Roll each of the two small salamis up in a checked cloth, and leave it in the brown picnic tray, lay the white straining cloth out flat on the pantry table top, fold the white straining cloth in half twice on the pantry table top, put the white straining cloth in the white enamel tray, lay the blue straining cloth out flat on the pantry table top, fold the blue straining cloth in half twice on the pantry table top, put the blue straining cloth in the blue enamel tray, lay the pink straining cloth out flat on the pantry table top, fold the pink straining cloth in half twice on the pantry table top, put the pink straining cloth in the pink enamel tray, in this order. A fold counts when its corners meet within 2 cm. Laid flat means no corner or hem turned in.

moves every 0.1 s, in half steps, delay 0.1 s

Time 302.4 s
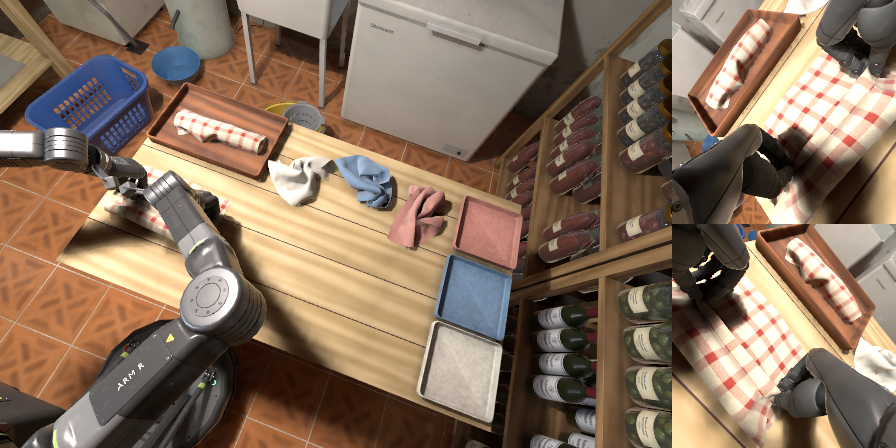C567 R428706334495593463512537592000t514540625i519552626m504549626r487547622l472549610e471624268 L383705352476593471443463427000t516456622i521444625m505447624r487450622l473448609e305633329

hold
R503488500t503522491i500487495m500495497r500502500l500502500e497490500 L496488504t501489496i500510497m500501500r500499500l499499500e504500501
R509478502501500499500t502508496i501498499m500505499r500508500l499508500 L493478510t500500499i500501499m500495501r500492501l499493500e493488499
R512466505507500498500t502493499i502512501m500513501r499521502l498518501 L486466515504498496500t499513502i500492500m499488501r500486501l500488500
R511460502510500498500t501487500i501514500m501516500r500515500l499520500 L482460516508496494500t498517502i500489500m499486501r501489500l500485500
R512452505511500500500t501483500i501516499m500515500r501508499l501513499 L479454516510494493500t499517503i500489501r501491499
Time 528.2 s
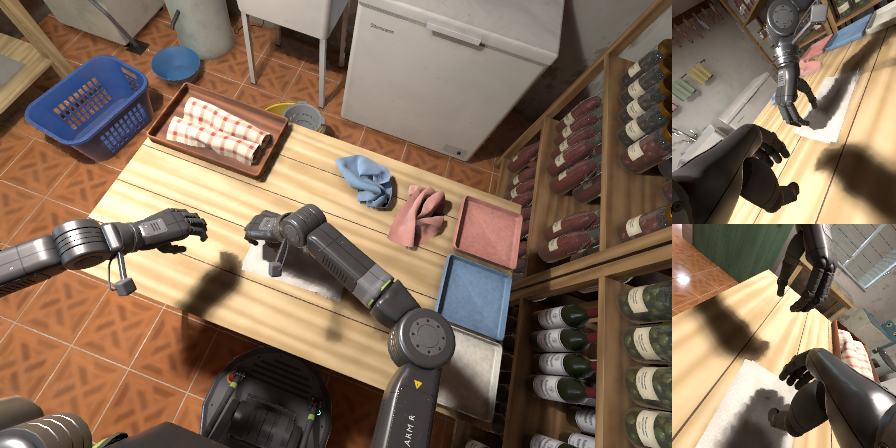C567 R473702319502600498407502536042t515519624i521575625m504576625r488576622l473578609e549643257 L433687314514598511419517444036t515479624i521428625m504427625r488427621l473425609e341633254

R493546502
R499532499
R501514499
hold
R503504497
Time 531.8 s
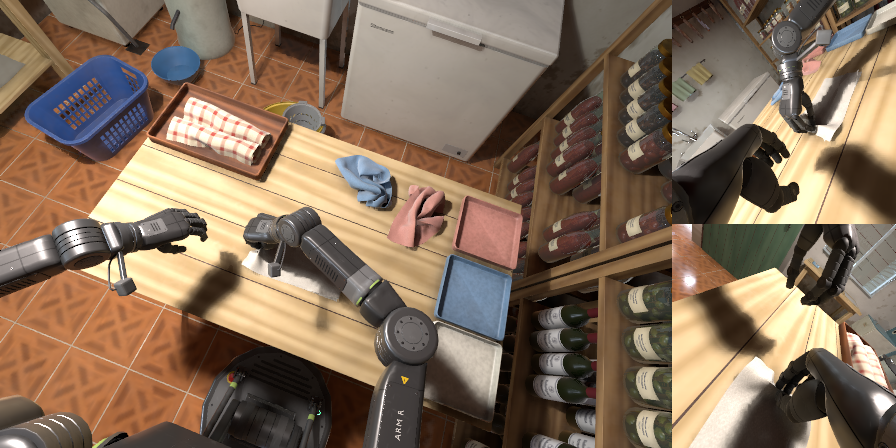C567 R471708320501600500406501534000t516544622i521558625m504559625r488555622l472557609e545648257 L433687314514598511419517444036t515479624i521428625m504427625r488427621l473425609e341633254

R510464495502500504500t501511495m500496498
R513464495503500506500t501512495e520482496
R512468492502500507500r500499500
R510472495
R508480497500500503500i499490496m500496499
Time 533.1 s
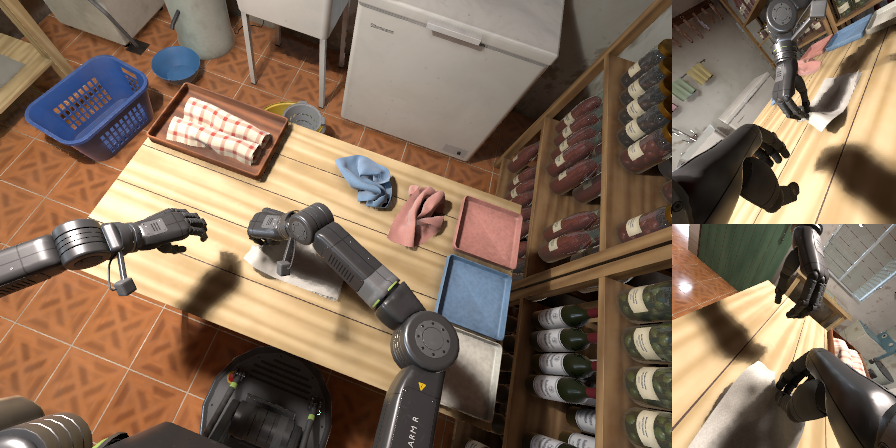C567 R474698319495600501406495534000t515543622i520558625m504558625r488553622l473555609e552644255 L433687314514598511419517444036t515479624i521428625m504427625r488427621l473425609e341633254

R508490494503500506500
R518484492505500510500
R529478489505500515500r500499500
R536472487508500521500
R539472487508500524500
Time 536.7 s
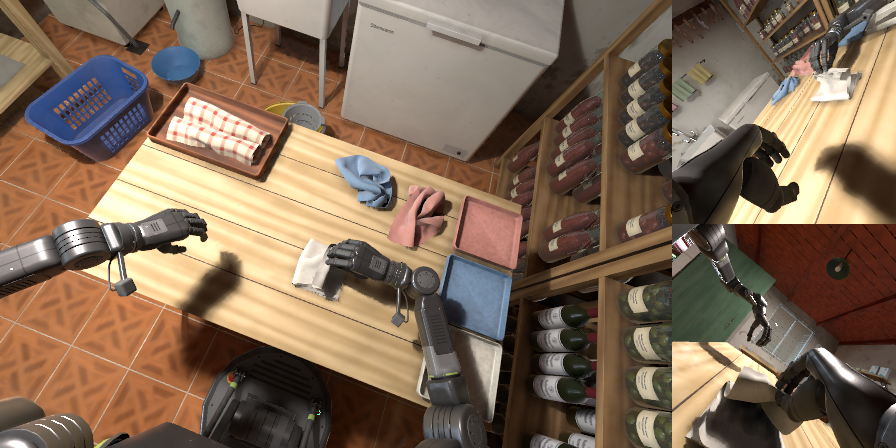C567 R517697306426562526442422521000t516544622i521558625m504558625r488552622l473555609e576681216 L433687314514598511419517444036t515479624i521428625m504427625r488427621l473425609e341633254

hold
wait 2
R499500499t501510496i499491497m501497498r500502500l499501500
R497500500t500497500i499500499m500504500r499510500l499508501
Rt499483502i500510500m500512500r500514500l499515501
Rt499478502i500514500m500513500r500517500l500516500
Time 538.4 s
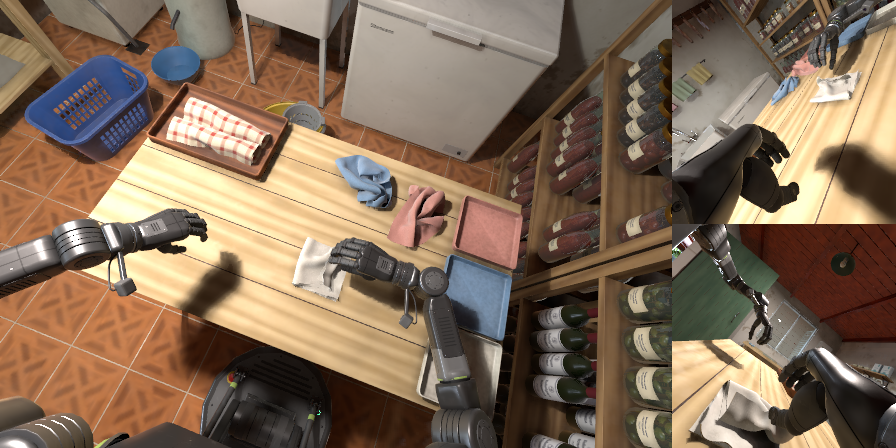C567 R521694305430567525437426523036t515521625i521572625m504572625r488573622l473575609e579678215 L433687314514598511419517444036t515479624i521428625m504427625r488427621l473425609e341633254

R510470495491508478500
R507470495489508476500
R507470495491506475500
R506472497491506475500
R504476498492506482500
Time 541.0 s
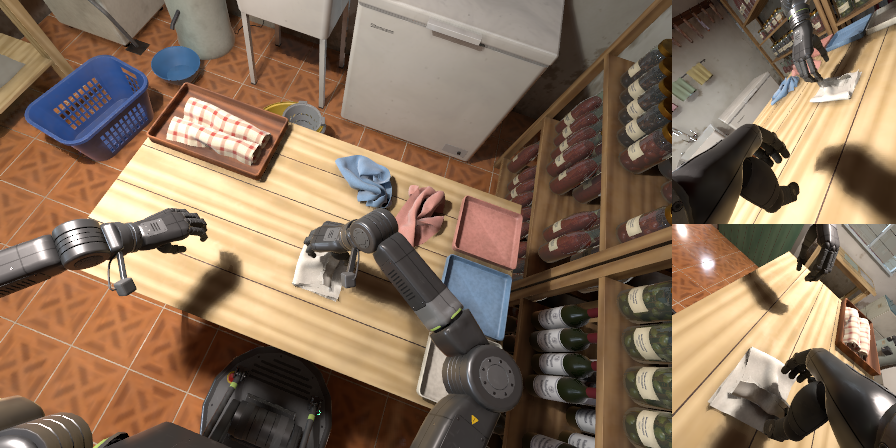C567 R515694308517598493408518534069t515505625i521589625m504589625r487590622l472592608e573641242 L433687314514598511419517444036t515479624i521428625m504427625r488427621l473425609e341633254

R504552498e490512507
R506546497500500500500e497518500
R504532496e500518497
R503514497
hold
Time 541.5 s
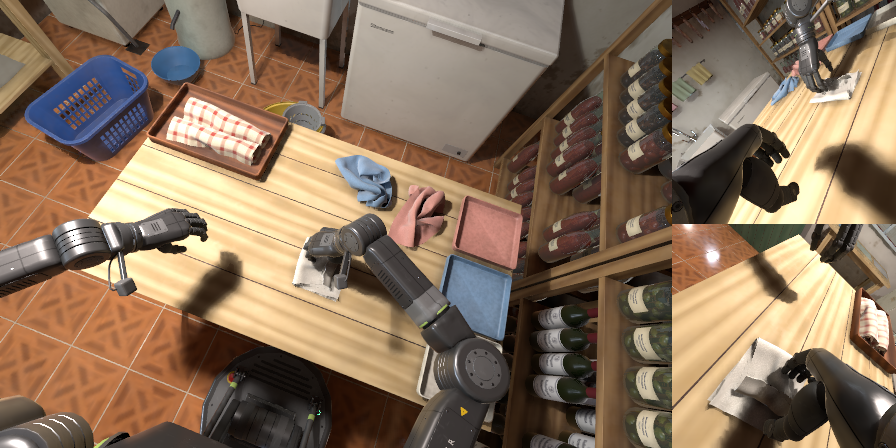C567 R515704309523597491409525533069t515505625i521589625m504589625r487590622l472592608e570644244 L433687314514598511419517444036t515479624i521428625m504427625r488427621l473425609e341633254

hold
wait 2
R506500497
R508502497
R514504497
R518502495
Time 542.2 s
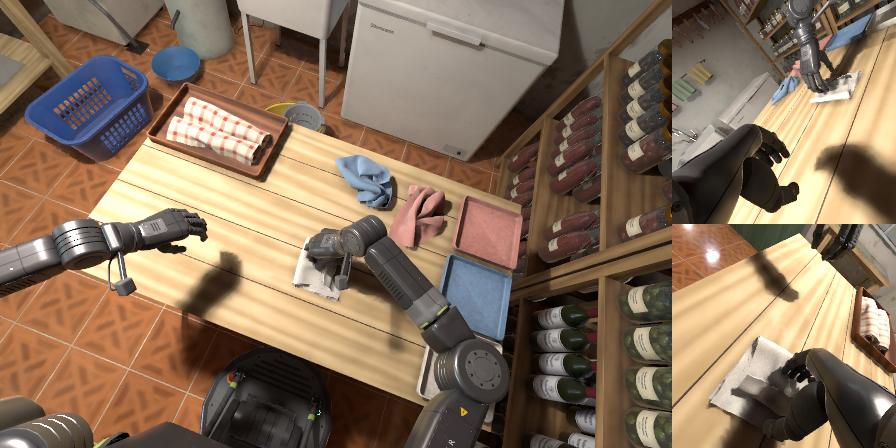C567 R515706308523597491409524533069t515505625i521589625m504589625r487590622l472592608e571644244 L433687314514598511419517444036t515479624i521428625m504427625r488427621l473425609e341633254

R521500492
R519498491
R519498491
R519498491
R519498491
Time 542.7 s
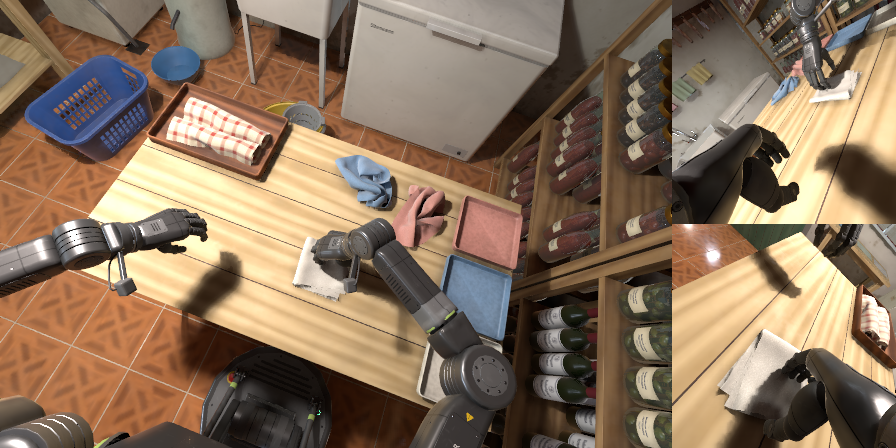C567 R520706307523597491409524533069t515505625i521589625m504589625r487590622l472592608e574645242 L433687314514598511419517444036t515479624i521428625m504427625r488427621l473425609e341633254

R519498488
R518498489
R518498489
R519498488
R519498488
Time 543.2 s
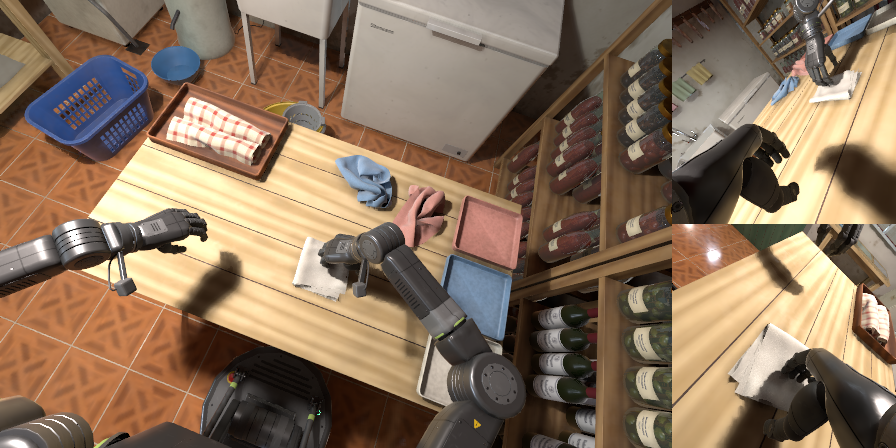C567 R525706305523597491409524533069t515505625i521589625m504589625r487590622l472592608e577645239 L433687314514598511419517444036t515479624i521428625m504427625r488427621l473425609e341633254

R519498488
R519498488
R518498487
R518498487
R512498490
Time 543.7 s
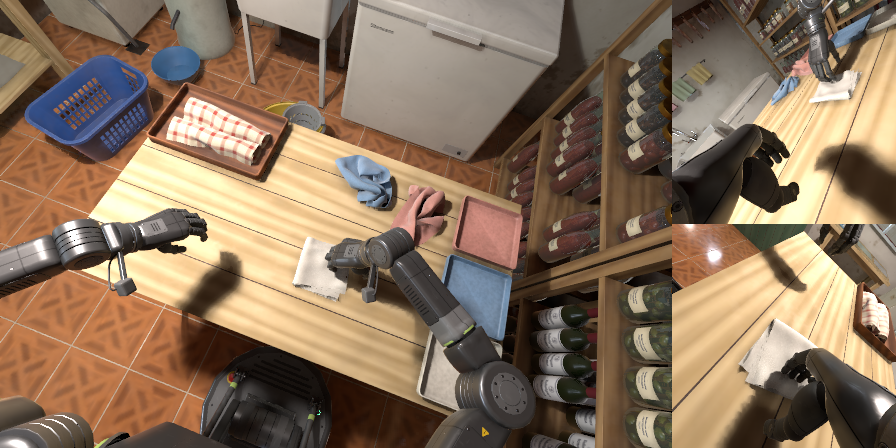C567 R529706302523597491409524533069t515505625i521589625m504589625r487590622l472592608e580645235 L433687314514598511419517444036t515479624i521428625m504427625r488427621l473425609e341633254

R510498493
hold
hold
hold
R503496494509500502500t500504500i500495500m500494500r500495500l500492501
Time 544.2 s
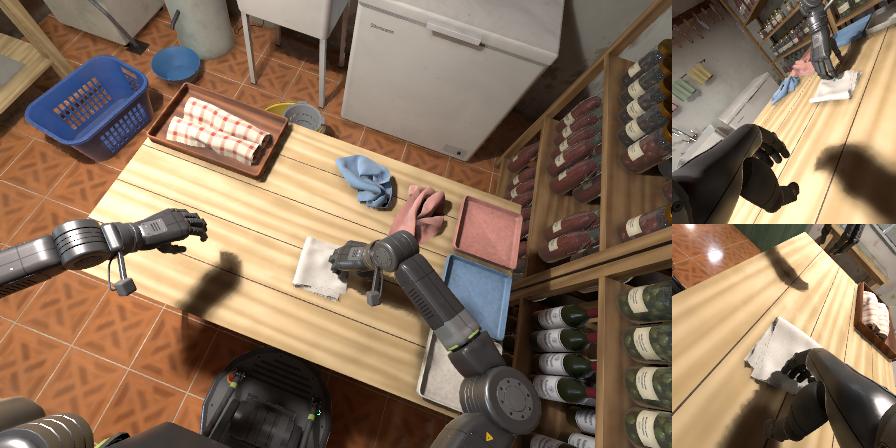C567 R531706301523597491409524533069t515505625i521589625m504589625r487590622l472592608e581645234 L433687314514598511419517444036t515479624i521428625m504427625r488427621l473425609e341633254

R502494489516500504500t500510500i500489500m500489500r500489500l500486501
R502492483524498506500t500511500i500488500m500488500r500489500l500487500e531498461
R501490482526498507500t500510500i500490500m500495500r500490500l500496500
R506492479521498506500t500502500m500495500l500498500
R508496477514500505500t500502500
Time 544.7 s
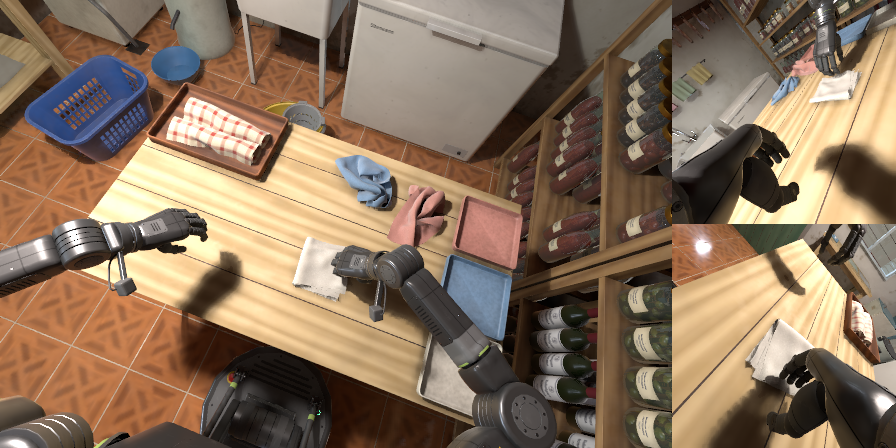C567 R531705299519598506408516535047t515515625i521577626m504578625r487578622l472578609e587645226 L433687314514598511419517444036t515479624i521428625m504427625r488427621l473425609e341633254

R510502477m500499500
R513504477t501508499i500496500m500499500
R512510481t500502500i500499500
R508514488t500501500i500501500
R504516496
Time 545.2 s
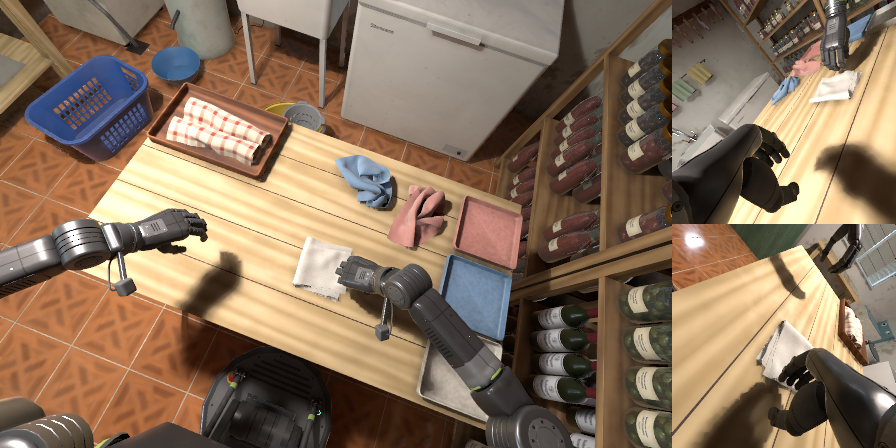C567 R533706294517598512407512536038t515521624i521572626m504575625r488575622l472577609e591646219 L433687314514598511419517444036t515479624i521428625m504427625r488427621l473425609e341633254

R503512497
hold
R501502499
hold
hold
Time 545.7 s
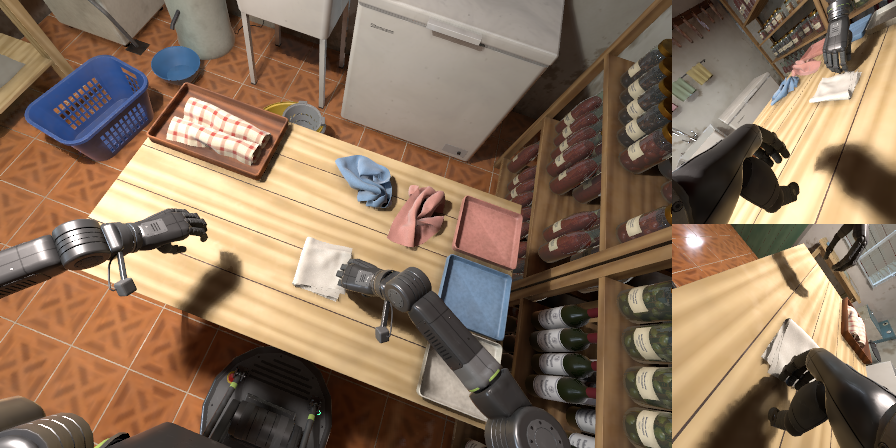C567 R534708293517598512407512536040t515519625i521574626m504575625r488575622l472577609e591647218 L433687314514598511419517444036t515479624i521428625m504427625r488427621l473425609e341633254

hold
R497500500
R496502502
R497506500
R499508499
R497508494
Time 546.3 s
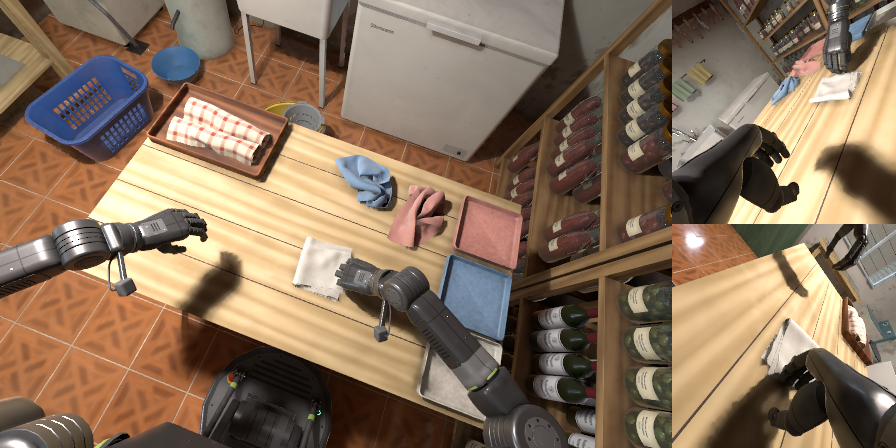C567 R533709294517598512407512536040t515519625i521574626m504575625r488575622l472577609e591648219 L433687314514598511419517444036t515479624i521428625m504427625r488427621l473425609e341633254

R497506492
R497504486
R496504483
R496504483
R496504483i501502500
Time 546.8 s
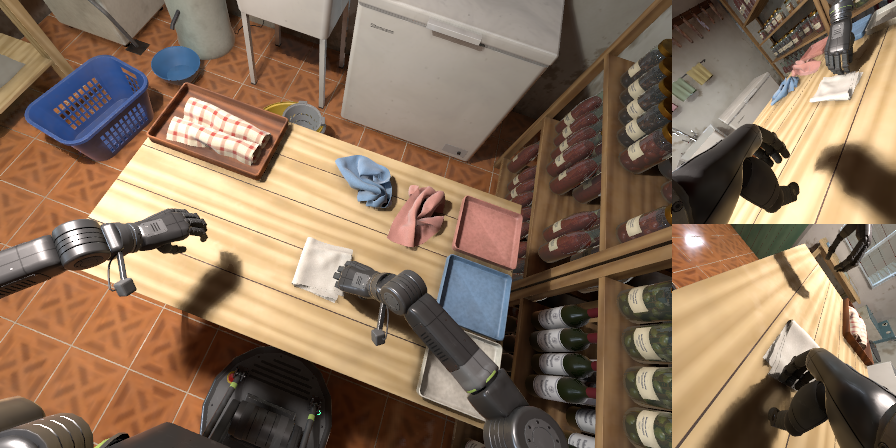C567 R532710292517598512407512536040t515519625i520573625m504575625r488575622l472577609e591648218 L433687314514598511419517444036t515479624i521428625m504427625r488427621l473425609e341633254

R496504483
R496504483
R497504486
R498504490i501502501
Ri501503501
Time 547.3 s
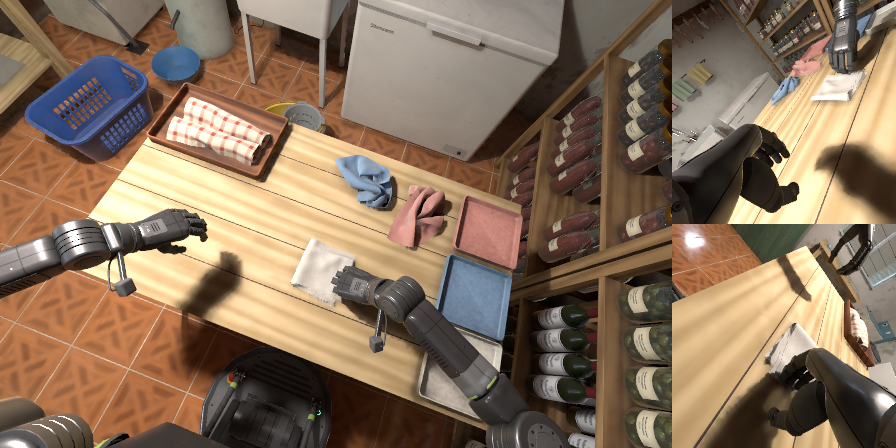C567 R531710289517598512407512536040t515519625i521573625m504575625r488575622l472577609e592648216 L433687313514598511419517444036t515479624i521428625m504427625r488427621l473425609e341633254

R501504496
R501504496
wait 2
R501490496t500498500i501506501m500502500r500501500l500502500
R501480499499502499500
R500478503501514501500i501505500
R499484504502528504500i500499499e504488496
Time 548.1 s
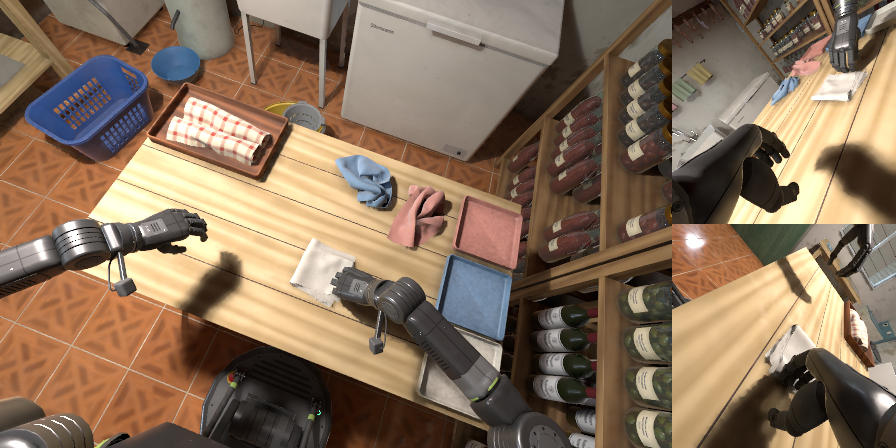C567 R530708288517598512408512536044t515518625i522578626m504576625r487576622l472578609e592648216 L433687314514598511419517444036t515479624i521428625m504427625r488427621l473425609e341633254

R497492503502538507500i499497499
R497494506502540507500
R496498504502540507500
R497496506503540506500
R497496506503540506500
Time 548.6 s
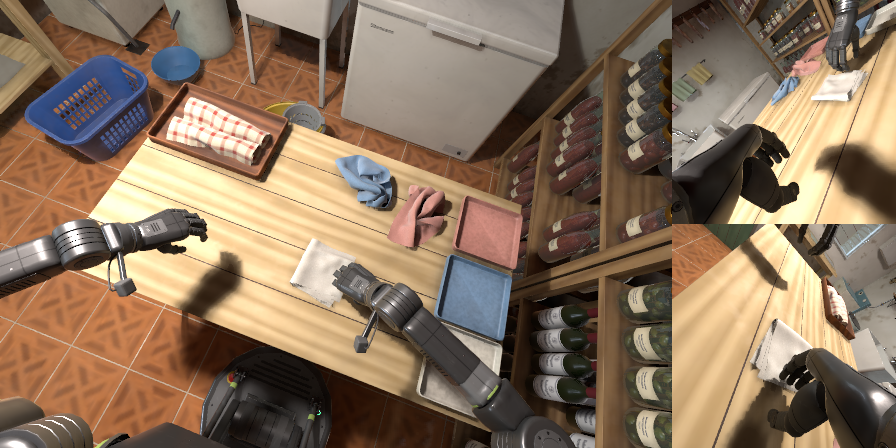C567 R530706290516598508422507563044t515517625i521576625m504577625r487576622l472579609e593647215 L433687313514598511419517444036t515479624i521428625m504427625r488427621l473425609e341633254

R497496506502538507500
R497498506503538508500
R497498506503540506500
R496498504503540506500
R496498504502540507500
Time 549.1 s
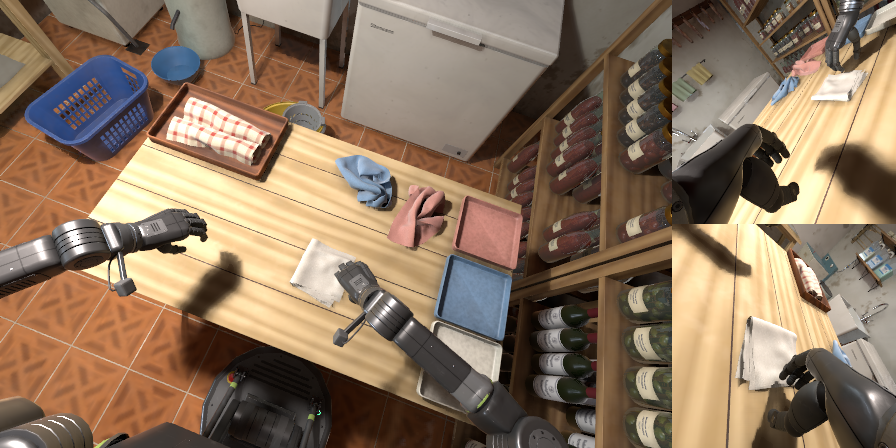C567 R529706292512599505448502586044t515517625i521576625m504577625r487576622l472579609e593650214 L433687313514598511419517444036t515479624i521428625m504427625r488427621l473425609e341633254

R497498506502540507500
R497496506502540507500
R497498506503538506500e489512515
R497498506503538506500
R497498506503540506500
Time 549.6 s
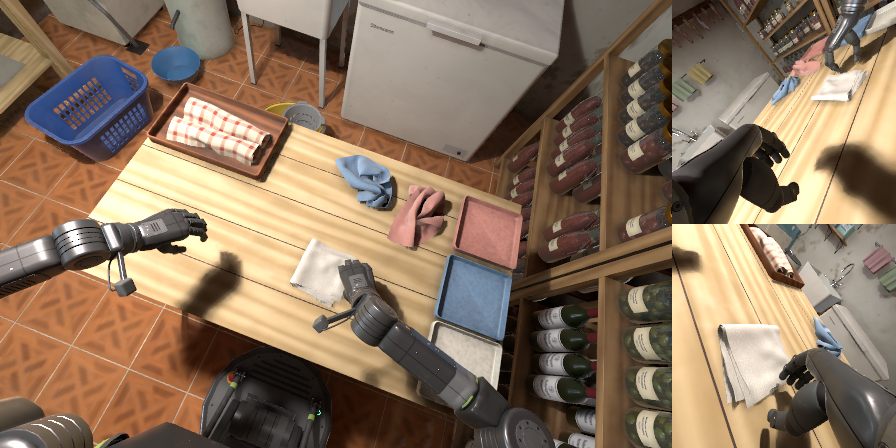C567 R527705293508600503481498598044t515517625i521576625m504577625r487576622l472579609e590655217 L433687314514598511419517444036t515479624i521428625m504427625r488427621l473425609e341633254

R497496506502540507500
R499498504502540507500
R499498504502538507500
R499506504502534504500
R499516501502528504500
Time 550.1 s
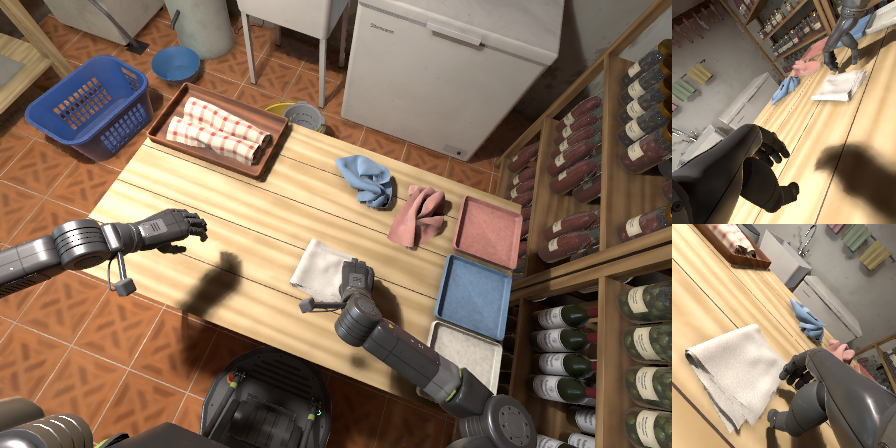C567 R526705295503600503516496599044t515517625i521576625m504577625r487576622l472579609e586659222 L433687314514598511419517444036t515479624i521428625m504427625r488427621l473425609e341633254

R500522500
R501520499e496506502
R501512499500500500500
R501504499
R501500499
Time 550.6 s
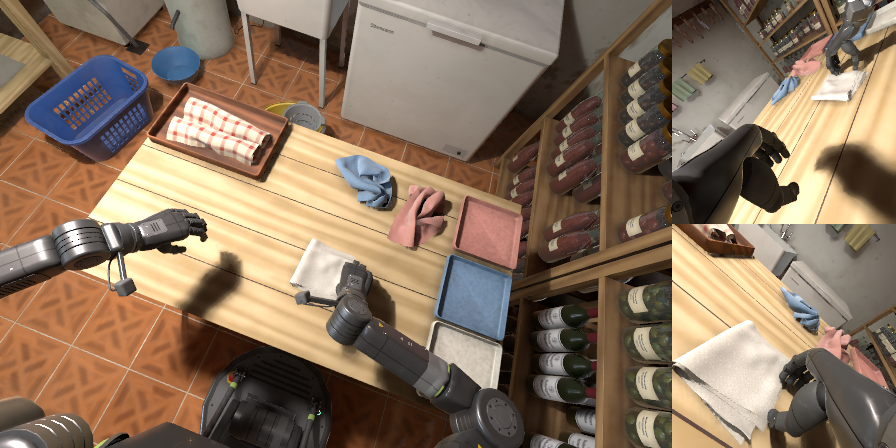C567 R526710295501600504529496596044t515517625i521576625m504577625r487576622l472579609e583663223 L433687314514598511419517444036t515479624i521428625m504427625r488427621l473425609e341633254

hold
hold
R499500499504500498500
R494504500507500498500
R496508499
R500508500
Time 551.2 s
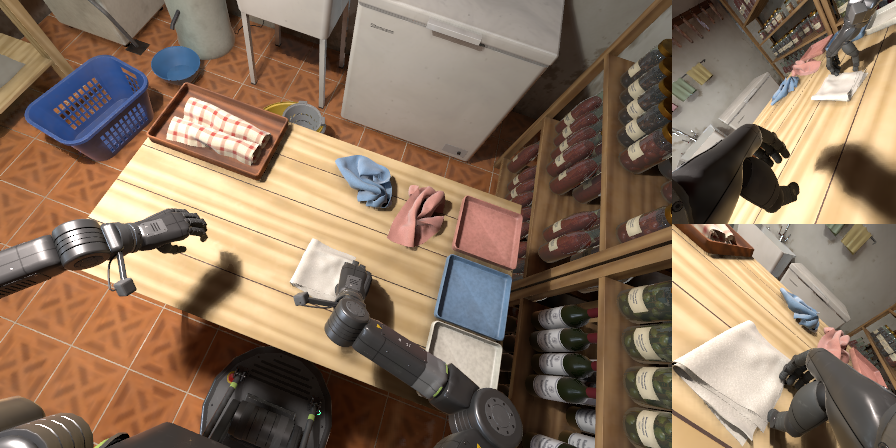C567 R525710296502600506529493596044t515517625i521576625m504577625r487576622l472579609e583663223 L433687314514598511419517444036t515479624i521428625m504427625r488427621l473425609e341633254

hold
hold
Rt501500500
R501508499501500499500
hold
hold
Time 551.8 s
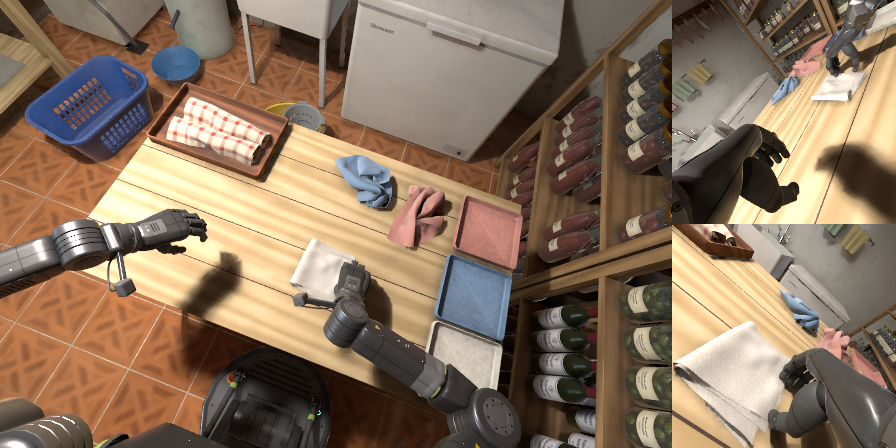C567 R525710296502600507529493596045t514517624i521576625m504577625r487576622l472579609e583664223 L433687313514598511419517444036t515479624i521428625m504427625r488427621l473425609e341633254

Rt502500500
Rt501505500i500495500m500495500r500494500l500495500
Rt501511500i500489500m500489500r500489500l500489500
Rt501512500i500489500m500489500r500492500l500489500
R504506498t501504500i500499500m500499500l500496500
Rt502512498i500495499m500498499r500496500l500496500
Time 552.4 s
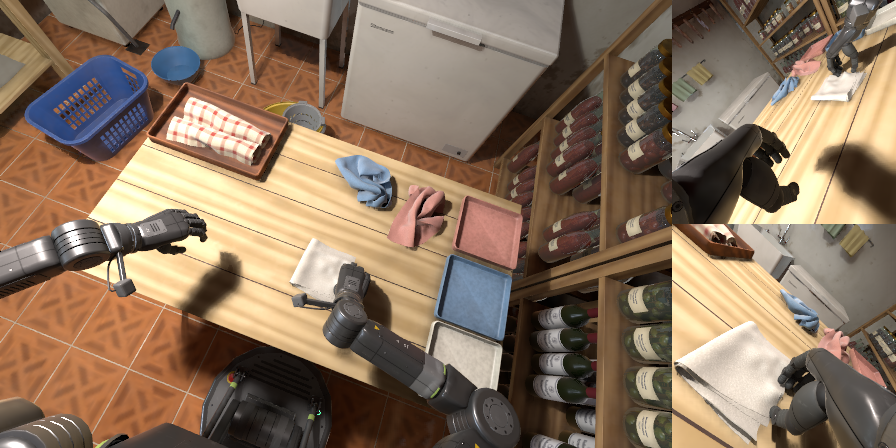C567 R525710296502600507529493596028t514524624i521567625m504568625r487568622l472569609e583664223 L433687313514598511419518444036t515479624i521428625m504427625r488427621l473425609e341633254

Rt502518495i500491498m500496499r500495500l500496500
Rt502519494i500489497m500493498
Rt501513496i500492498r500496500l501497500
R501502499m500496499l500497500
Rt500504499m500498500r500498500
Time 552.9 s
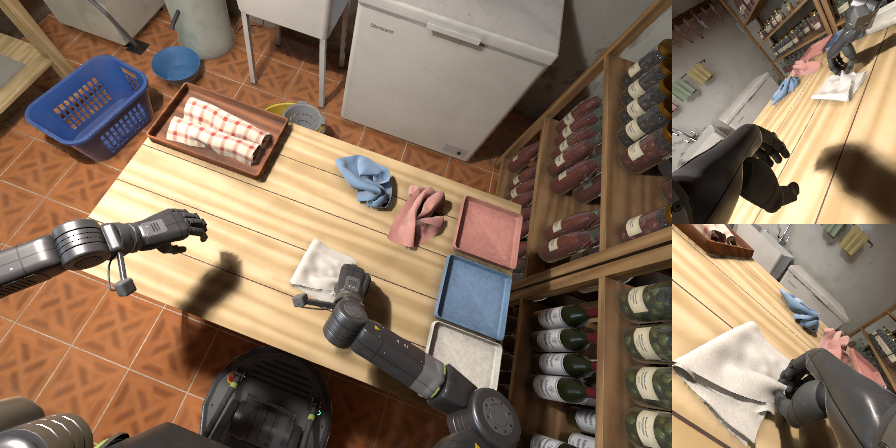C567 R525711296503600507529492595005t516541620i521560624m504562623r487562622l472564609e583664223 L433687314514598511419517444036t515479624i521428625m504427625r488427621l473425609e341633254

Rt500502500r500498500l500498500
Rt500499501i500497500m500500501r500498500l500498500
R500500500499500501500t500503499i499495499m500499500r500498500
R500498500t501506498i499494499m500498500r500498500l500498500
R500498503497500500500t501507498m500497500r500498500
R499496504497500500500t501507498i500494498
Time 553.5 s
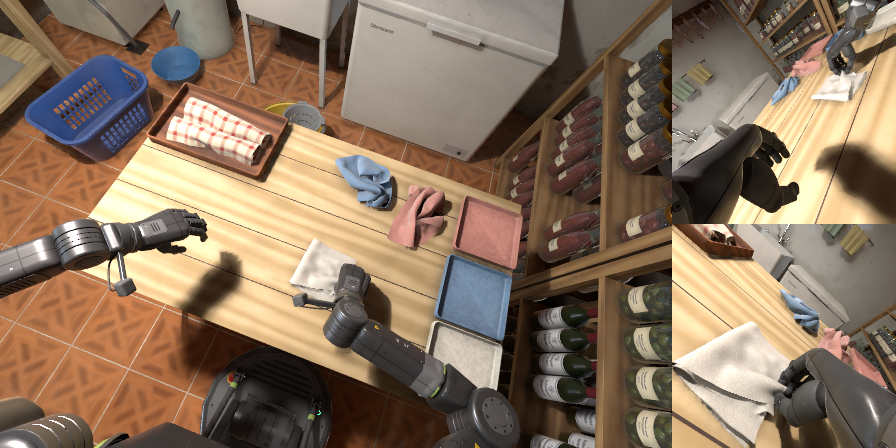C567 R525711296502600507529493595004t516540621i520559624m504559624r488558622l472560609e583664223 L433687314514598511419517444036t515479624i521428625m504427625r488427621l473425609e341633254

R499496504t501507498i500493498r500498500l500498500
R502494504499500501500t501507498m500498499
Rt501507498i500493498
R501496501499500501500t501507498i500493498m500498500r500498499l500499500
hold
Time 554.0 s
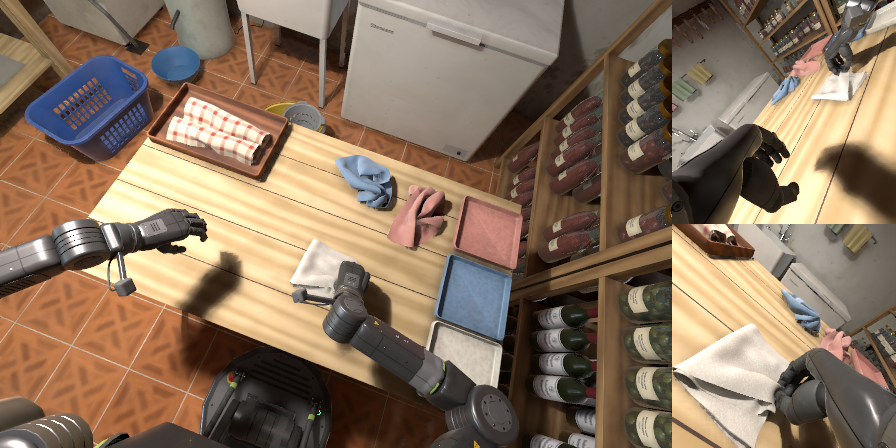C567 R525710297502600505529495596000t516543621i521558624m504557623r488556622l472558609e582664224 L433687314514598511419517444036t515479624i521428625m504427625r488427621l473425609e341633254

Rl500498500
Rt501508498i499492498m500498500r500499500
hold
Rt501508497r500498500l501499500
R501494499t501509496i500490497m500498499r500498500l501498500
R500488497t502510496r500498500
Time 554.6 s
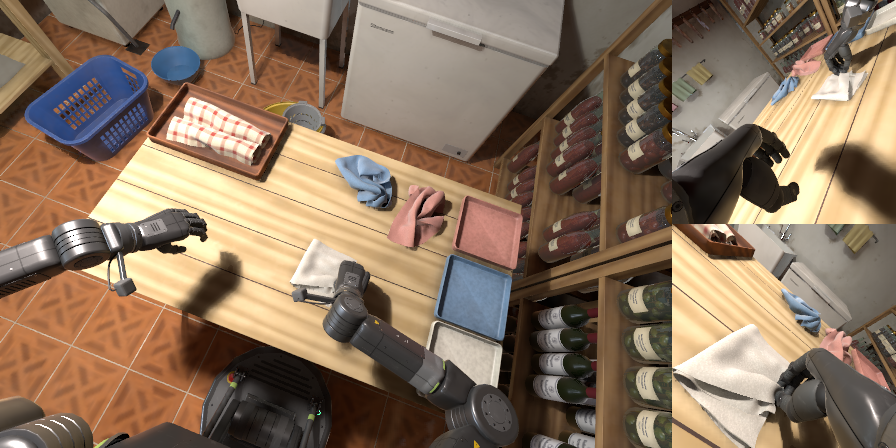C567 R524710297502600505529495596000t515543622i521558625m504554624r487553621l472555609e582664225 L433687314514598511419517444036t515479624i521428625m504427625r488427621l473425609e341633254

R497482497
R496478499l500499500
R496476499m500499500r500499500
R496476499
R499482499
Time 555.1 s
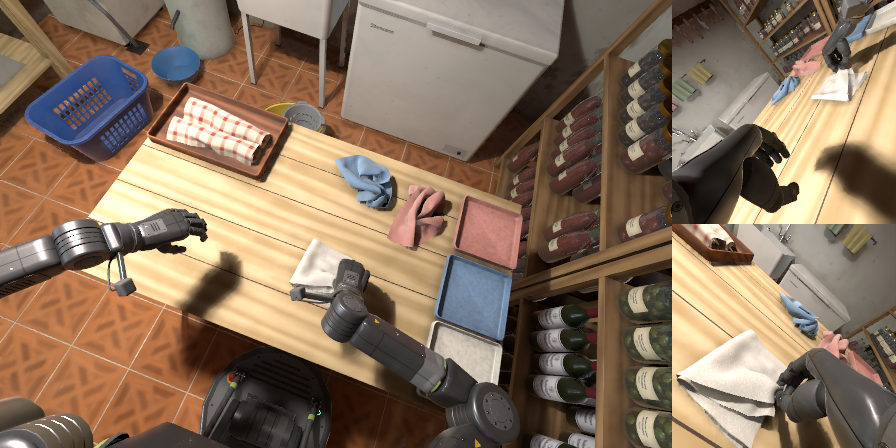C567 R523705297502600505529495596000t515544622i522557625m504553623r487551621l473553609e582662226 L433687314514598511419517444036t515479624i521428625m504427625r488427621l473425609e341633254

R500486500
hold
hold
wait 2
R499498499
R497494500500502500500
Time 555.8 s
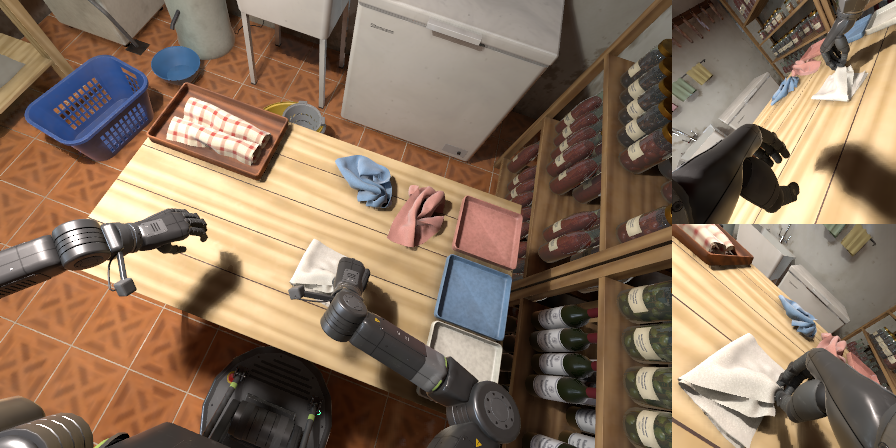C567 R523703297502600505529495596000t515544622i522557625m504552623r487551621l473553609e582661227 L433687314514598511419517444036t515479624i521428625m504427625r488427621l473425609e341633254

R494488500
R492482500500504500500e494488516
R487478499500504500500
R486476498500504500500
R486478498500506500500
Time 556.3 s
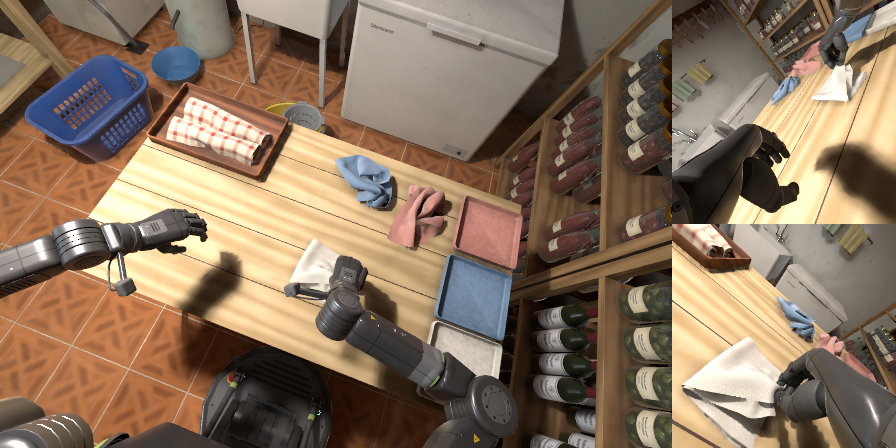C567 R521700297502600505531495595000t515544622i522557625m504552623r487551621l473553609e580659230 L433687314514598511419517444036t515479624i521428625m504427625r488427621l473425609e341633254

R488482495500508500500
R487488491500510500500
R485494484500514500500
R486496479500516500500
R489498482500512500500
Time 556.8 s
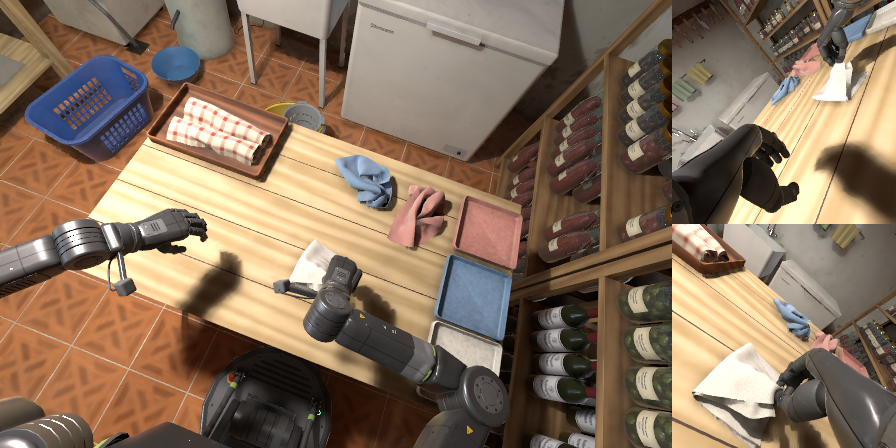C567 R517696296502600505539495592000t515544622i522557625m504552623r487551621l473553609e577659234 L433687314514598511419517444036t515479624i521428625m504427625r488427621l473425609e341633254

R492498488500508500500
R497500492
R500500497500502500500
hold
hold
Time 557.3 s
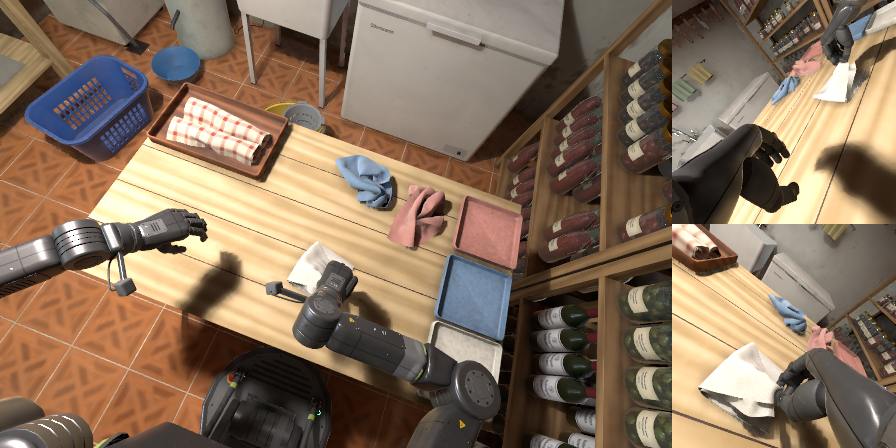C567 R515696293503600505545495589000t515544622i522557625m504552623r487551621l473553609e574661235 L433687314514598511419517444036t515479624i521428625m504427625r488427621l473425609e341633254

hold
hold
R497494500501500499500
R494490503
R489486506504500498500
R483484509507500498500
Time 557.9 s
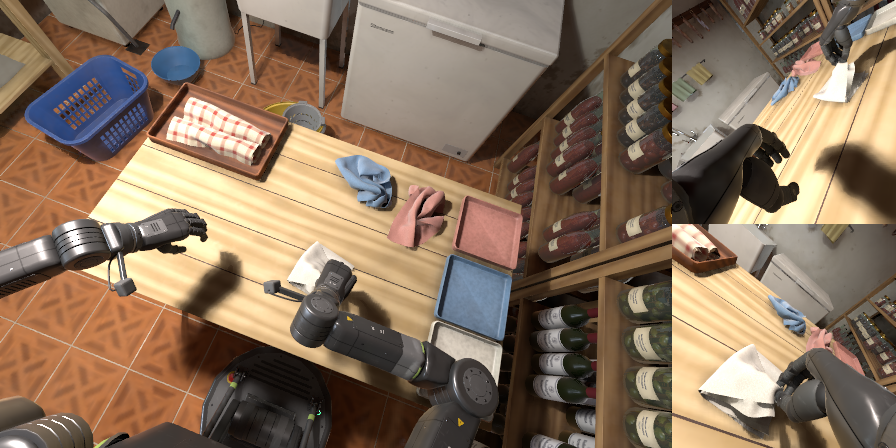C567 R514695294503600505545494589000t515544622i522557625m504552623r487551621l473553609e573661236 L433687314514598511419517444036t515479624i521428625m504427625r488427621l473425609e341633254

R482482511508500497500
R485484511507500495500
R489486512510500495500
R493490513510500495500
R501496517514500494500
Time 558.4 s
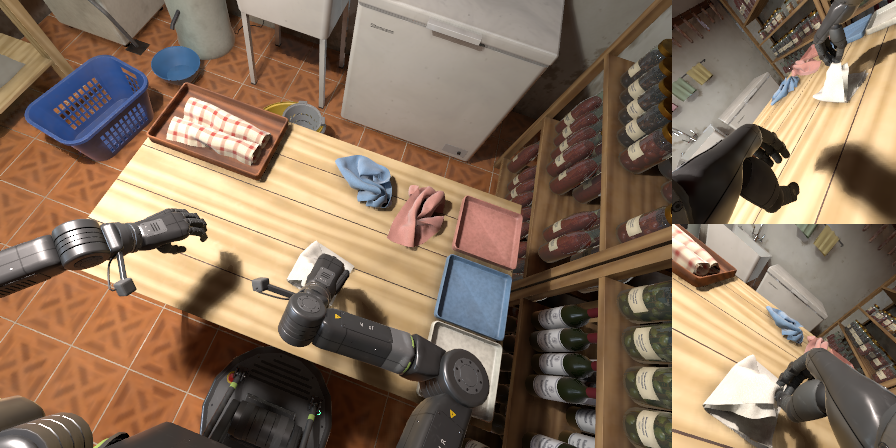C567 R510692297507599512545486588000t515544622i522557625m504552623r487551621l473553609e570660240 L433687314514598511419517444036t515479624i521428625m504427625r488427621l473425609e341633254

R506502520515500492500
R509504519515500492500e501494501
R509502519515500492500
R509502519517500494500
R509504519517500494500
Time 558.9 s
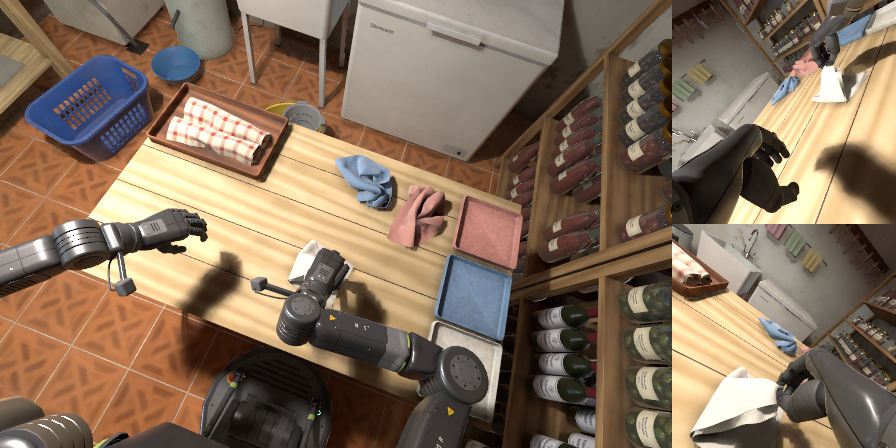C567 R512692303514596525543472586000t515544622i522557625m504552623r487551621l473553609e569659241 L433687314514598511419517444036t515479624i521428625m504427625r488427621l473425609e341633254

R509504514514500494500
R506502508510500495500
hold
R501498501
hold
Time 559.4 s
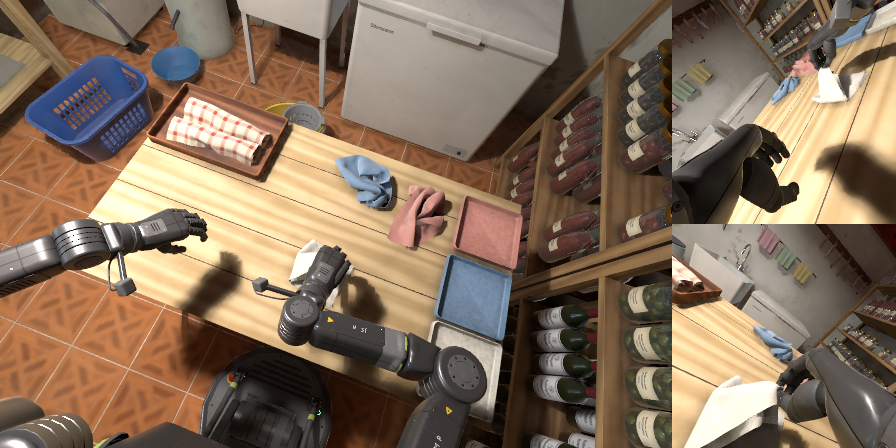C567 R513693306517593533542463583000t515544622i522557625m504552623r487551621l473553609e569659241 L433687314514598511419517444036t515479624i521428625m504427625r488427621l473425609e341633254

R501498499
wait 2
R491490498492500500500 L496496502500502500500
R480480495483500501500 L490494505500504500500
R469470496475502501500 L483494512500506500500
R462468497469502501500e455472540 L479492514500508500500
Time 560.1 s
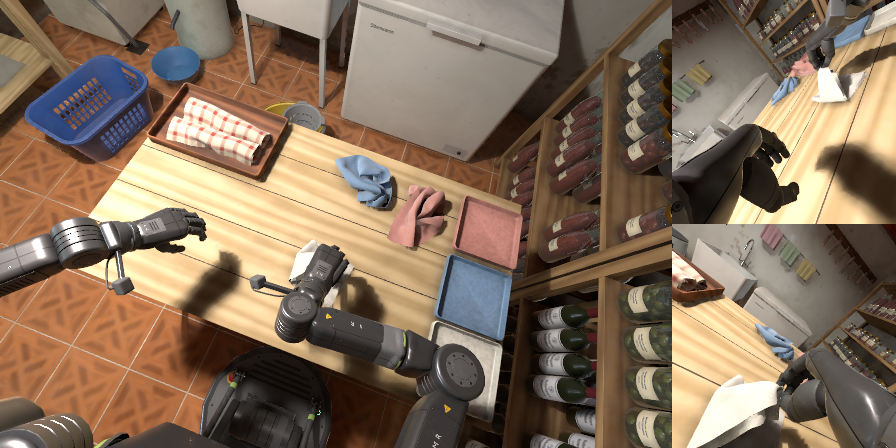C567 R511691306517595528542468585000t515544622i522557625m504552623r487551621l473553609e567658243 L432686314514598510418517445036t515479624i521428625m504427625r488427621l473425609e341633254

R452470499469502498500e445458547 L475490515500508500500
R448474501471502493500e437448551 L474490514500508500500
R446482502474502490500e431446548 L471492517500510500500
R445488506475502488500e425446543 L470492518500510500500
R444496511478502488500e419452537 L468492520500510500500
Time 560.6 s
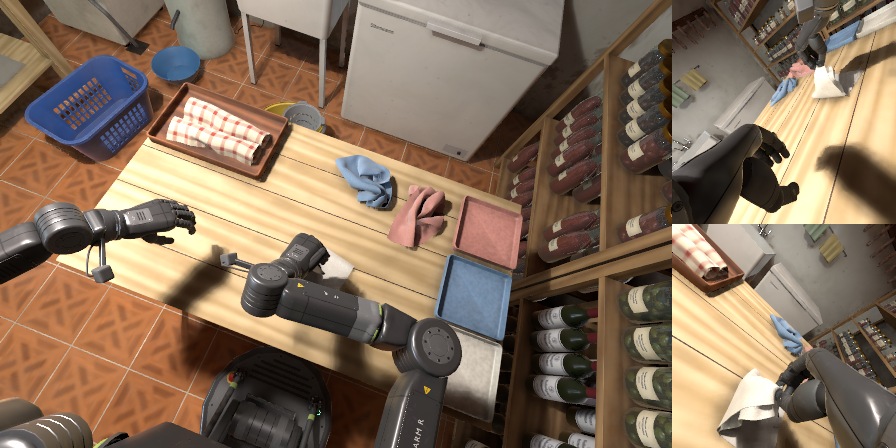C567 R499685305521598503543488589000t515544622i522557625m504552623r487551621l473553609e553648254 L425685318515598509414517452036t515479624i521428625m504427625r488427621l473425609e340633252

R447504513482502487500e419470529 L468492517500508500500
R448510518487502488500e416484523 L468492517501508501500
R451516520488502489500 L471492517501510501500
R451520523490502491500i499490497 L474494517500510500500
R451522523491502489500 L474494517500510500500
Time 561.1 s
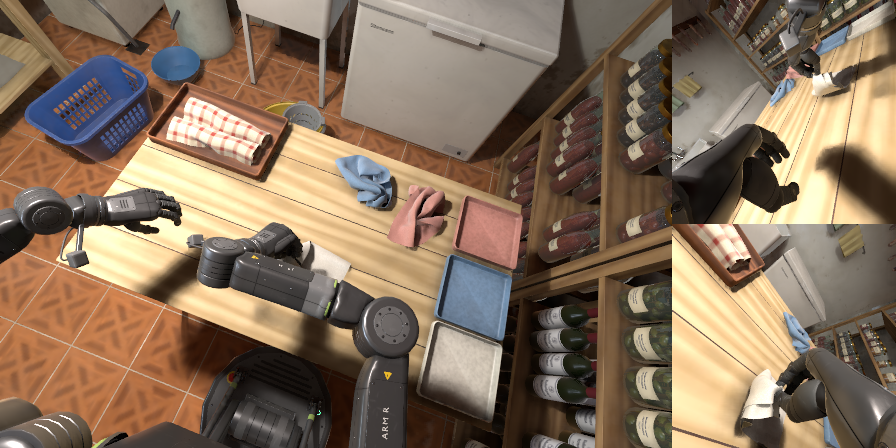C567 R485687309531594487544498590000t515544622i522557625m504552623r487551621l473553609e532641261 L416684323515598508411517459036t515479624i521428625m504427625r488427621l473425609e340633251

R454524523493500490500l500499500 L474494517499508501500
R457528520495500493500t502510496i499490496m501499500 L475494518499508501500
R462530517 L479496516500508500500
R476524511e454530493 L482498513
R492512503500500500500e480526492 L490498507500504500500
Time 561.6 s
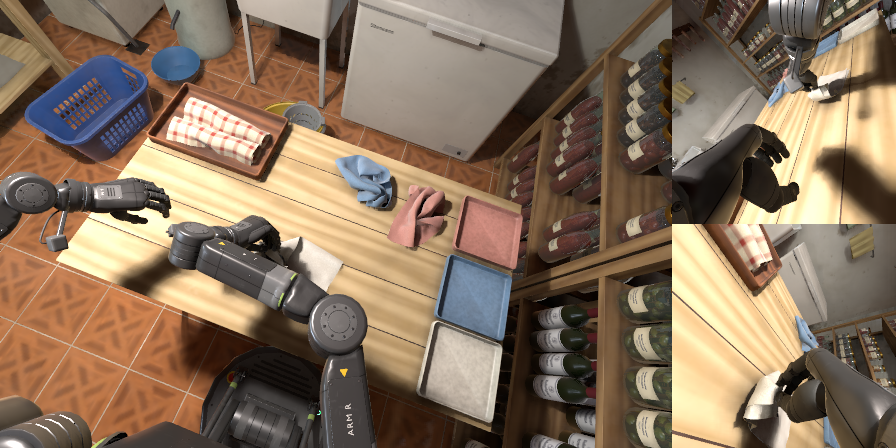C567 R475693314538591480545500589000t515544622i522557626m504552624r487551621l473552609e513643262 L410683328516598507408517465036t515479624i521428625m504427625r488427621l473425609e341633253

Re493512496
hold
hold
hold
hold
hold
